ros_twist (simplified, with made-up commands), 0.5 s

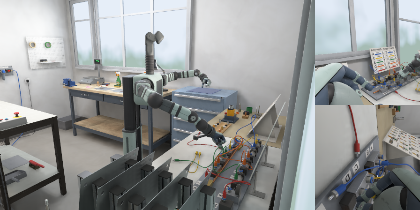R 625 -340 65, 54 -21 -81, 36 93 0, 0, tips 11 33 103, 16 41 105, 5 36 59, -8 35 52. L 436 330 316, -20 -80 -56, -81 46 -36, 16, tips 13 -19 104, 13 -60 106, 5 -36 62, -8 -34 55. Base. Camera 632 -1579 632, -30 92 -25, 95 31 -1

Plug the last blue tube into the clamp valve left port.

right_twist: {linear: {x: 0.008, y: 0.005, z: -0.053}, angular: {x: 0.00, y: 0.00, z: 0.00}}
right_gripper: {position: 0.000}
right_thumb: {thumb_x: 0.000, thumb_y: 0.002, thumb_z: 0.000}
right_index: {index_x: 0.000, index_y: 0.000, index_z: 0.000}
right_middle: {middle_x: 0.000, middle_y: 0.000, middle_z: 0.000}
right_ring: {ring_x: 0.000, ring_y: 0.000, ring_z: -0.002}
left_twist: {linear: {x: -0.001, y: 0.000, z: 0.000}, angular: {x: 0.00, y: 0.00, z: 0.00}}
left_gripper: {position: 0.016}
left_thumb: {thumb_x: 0.000, thumb_y: 0.000, thumb_z: 0.000}
left_index: {index_x: 0.000, index_y: 0.000, index_z: 0.000}
left_middle: {middle_x: 0.000, middle_y: 0.000, middle_z: 0.000}
left_ring: {ring_x: 0.000, ring_y: 0.000, ring_z: 0.000}
cmd_vel: {linear: {x: 0.000, y: 0.000}, angular: {z: 0.000}}
